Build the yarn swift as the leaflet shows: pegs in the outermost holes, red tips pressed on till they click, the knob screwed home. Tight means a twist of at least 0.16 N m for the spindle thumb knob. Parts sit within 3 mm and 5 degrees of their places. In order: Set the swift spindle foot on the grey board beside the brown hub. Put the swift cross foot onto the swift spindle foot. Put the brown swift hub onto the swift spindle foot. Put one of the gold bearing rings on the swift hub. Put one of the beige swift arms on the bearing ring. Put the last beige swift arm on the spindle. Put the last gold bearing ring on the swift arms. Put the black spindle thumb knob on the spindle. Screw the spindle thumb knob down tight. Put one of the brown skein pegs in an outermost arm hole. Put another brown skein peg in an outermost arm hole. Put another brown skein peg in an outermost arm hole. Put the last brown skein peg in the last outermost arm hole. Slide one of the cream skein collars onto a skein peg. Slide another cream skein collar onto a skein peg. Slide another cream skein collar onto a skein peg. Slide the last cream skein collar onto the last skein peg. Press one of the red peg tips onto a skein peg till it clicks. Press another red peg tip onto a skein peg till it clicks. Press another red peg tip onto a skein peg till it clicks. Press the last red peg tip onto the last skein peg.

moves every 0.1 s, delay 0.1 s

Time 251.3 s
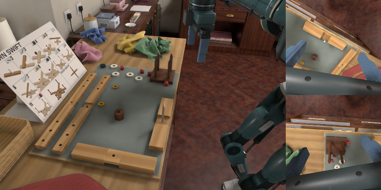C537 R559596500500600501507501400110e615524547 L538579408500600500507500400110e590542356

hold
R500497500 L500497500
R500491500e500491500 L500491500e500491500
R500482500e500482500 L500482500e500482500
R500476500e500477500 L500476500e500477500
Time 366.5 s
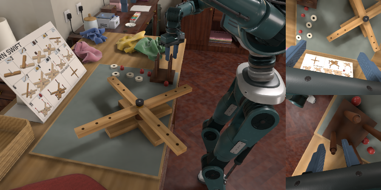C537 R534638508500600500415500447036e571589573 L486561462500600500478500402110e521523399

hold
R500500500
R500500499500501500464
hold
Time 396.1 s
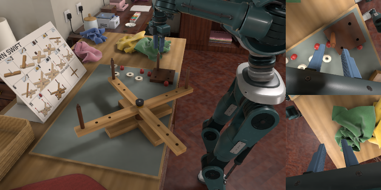C537 R529602561500600500411500545034e596558593 L518625511501600500553499415036e521547440

hold
hold
hold
L500509500
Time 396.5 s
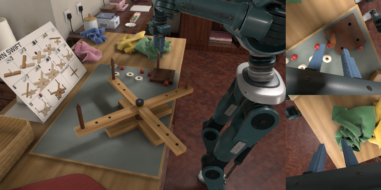C537 R529602561500600500411500545034e596558593 L518625511501600500553500415036e521547439

L499519500
L500524501
L500525501
L500522500
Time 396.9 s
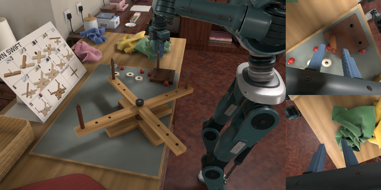C537 R529602561500600500411500545034e596558593 L518633511501600500553500415036e521551440

L500518500
L499510500
hold
L500500500
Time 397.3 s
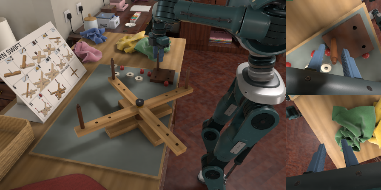C537 R529602561500600500411500545034e596558593 L518639511501600500553500415036e521556442

L500500500500500500464
L500500500
hold
hold
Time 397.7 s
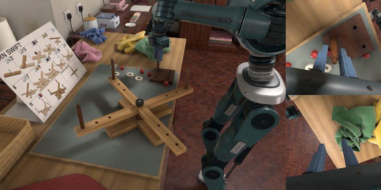C537 R529602561500600500411500545034e596558593 L518639511501600500553500415020e521556442

hold
hold
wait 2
L500491499
L500482496
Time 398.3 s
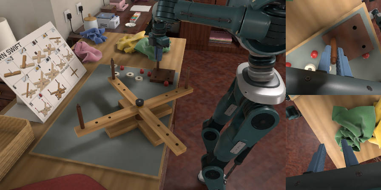C537 R529602561500600500411500545034e596558593 L518639511501600500553500415013e521556442

L498476485501500501500
L496475471
L493478456501500501500e488474455
L492484444502500501500e489475444
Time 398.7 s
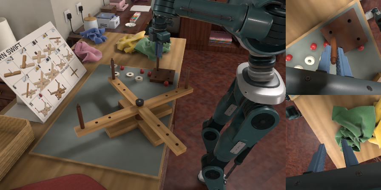C537 R529602561500600500411500545034e596558593 L517630505499600501553501415013e518548434

L492487437502500501500
R500499500 L493487436502499500500
L494488436502499500500
L495489436501500501500
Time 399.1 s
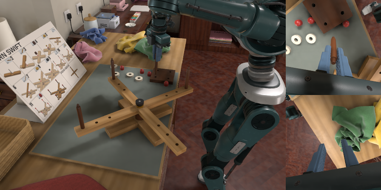C537 R529602561500600500411500545034e596558593 L514624479497600505553506416013e515539408

L497488436501500501500e516489434
L499488436502500501500e523492433
L500488435502499501500e530499432
L502490435501499501500e537505432
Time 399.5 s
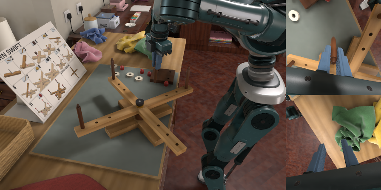C537 R529602561500600500411500545034e596558593 L513618453496599509553510416013e521535379

L504493435501500501500e545511433
L507496436502500501500e552527436
L509498436502500501500
L510500435502500501500
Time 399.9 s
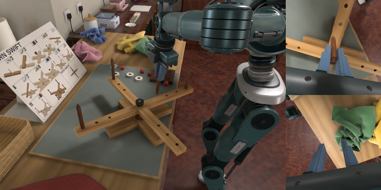C537 R529602561500600500411500545034e596558593 L514615425493599513554514417013e540541349

L512501435501500501500
L513501436501499501500
L514501436501499501500
L516502436502500501500
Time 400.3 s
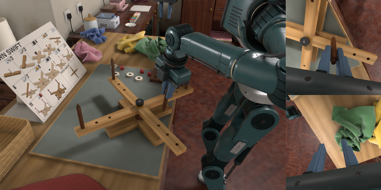C537 R529602561500600500411500545034e596558593 L519614398491598516554518418013e571559331

L516504439502500501500e564537503
L515505445e550528507
L511508460500500500500e533518507
L507510475
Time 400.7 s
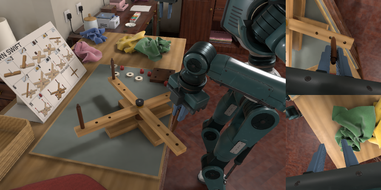C537 R529602561500600500411500545034e596558593 L526615373489597519554522419013e598574331

L503508487
L501503495500500500500
hold
hold
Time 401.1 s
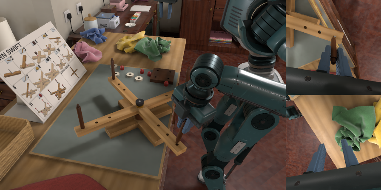C537 R529602561500600500411500545034e596558593 L528618366489597519554522419013e604577332

L500501500
L501502501
hold
L501502501499500501500
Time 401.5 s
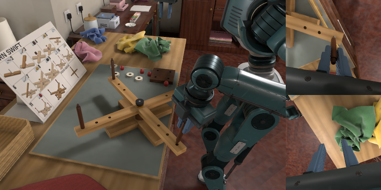C537 R529602561500600500411500545034e596558593 L528619367489597519554522419013e604577332

L500503501
L500504501
L500504499
L501503498
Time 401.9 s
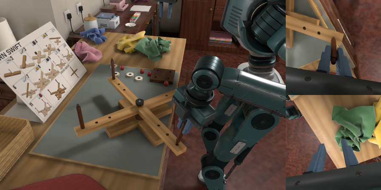C537 R529602561500600500411500545034e596558593 L528620367488598518553522418013e604577333

hold
hold
L499500501497500498500
L498501504493500495500
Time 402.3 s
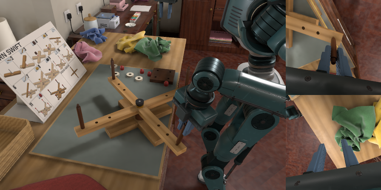C537 R529602561500600500411500545034e596558593 L528620367488598518554522419013e605577333

L497501506491500494500
L496500506491500494500
L496501506491500495500
L496502506492500495500
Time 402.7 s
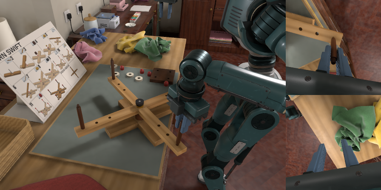C537 R529602561500600500411500545034e596558593 L527621369496600506555507417013e596571330

L497505504495500497500
L499507502
L501507500
L501505499
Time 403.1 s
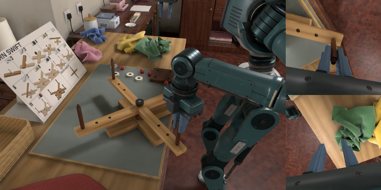C537 R529602561500600500411500545034e596558593 L526623370500600499555499416013e588567329

hold
hold
L499500500
hold
hold
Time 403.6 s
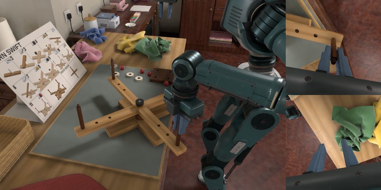C537 R529602561500600500411500545034e596558593 L526624370500600500555500416013e589567329

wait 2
L499500500
hold
L499500500500500500521
hold
